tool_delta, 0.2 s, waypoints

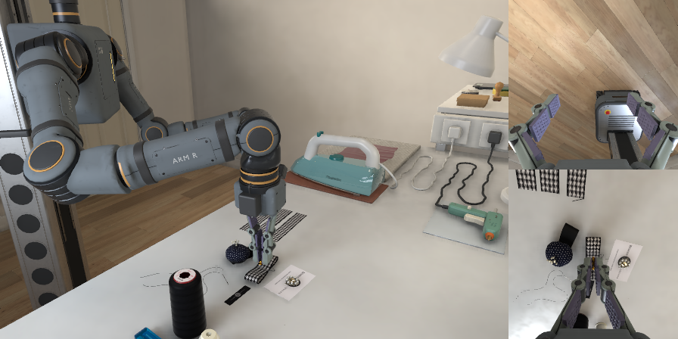R 9 368 559, 2 100 4, 89 0 -46, 5. L -35 495 1268, 0 100 0, 14 0 -99, 106. Camera 1148, -1 35 94, 100 2 0

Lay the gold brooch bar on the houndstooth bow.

R500499502500500500501 L500500500500500500500
